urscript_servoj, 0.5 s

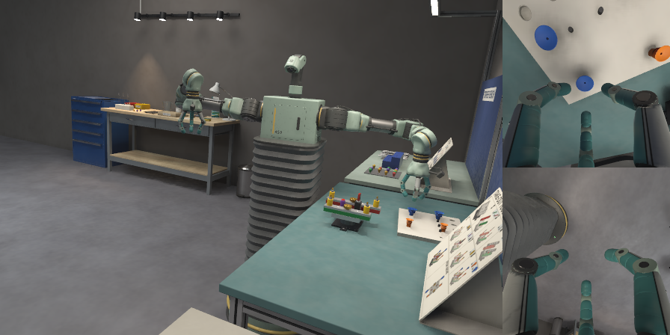R joints 118 87 -89 128 -128 145 -104, 283 -420 270, 0 0 -100, 1 -100 0, 63, tips 0 -39 147, 34 20 147, -34 20 147. L joints 99 116 -101 115 -130 108 -35, 183 594 100, -1 0 -100, 100 2 -1, 53, tips 0 35 146, 30 -17 147, -30 -17 146. Torso joints 400. Base. Camera 1818 453 513, -92 -33 -23, -36 93 7
servoj([2.0515, 1.5257, -1.5473, 2.2398, -2.2343, 2.5329, -1.8098]) # right
rq_move(143) # right
set_thumb([0.000, -0.039, 0.147]) # right
set_index([0.034, 0.020, 0.147]) # right
set_middle([-0.034, 0.020, 0.147]) # right
servoj([1.7241, 2.0308, -1.7700, 1.9987, -2.2608, 1.8800, -0.6055]) # left
rq_move(159) # left
set_thumb([0.000, 0.035, 0.146]) # left
set_index([0.030, -0.017, 0.147]) # left
set_middle([-0.030, -0.017, 0.146]) # left
set_torso([0.400])
set_base([0.000, 0.000, 0.0000])

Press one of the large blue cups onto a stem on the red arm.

servoj([2.0512, 1.5264, -1.5475, 2.2411, -2.2341, 2.5324, -1.8091]) # right
set_thumb([0.000, -0.040, 0.147]) # right
set_middle([-0.034, 0.019, 0.147]) # right
servoj([1.7473, 2.0359, -1.8522, 1.9872, -2.2658, 1.8078, -0.5721]) # left
rq_move(160) # left
set_thumb([0.000, 0.034, 0.146]) # left
set_middle([-0.029, -0.017, 0.146]) # left
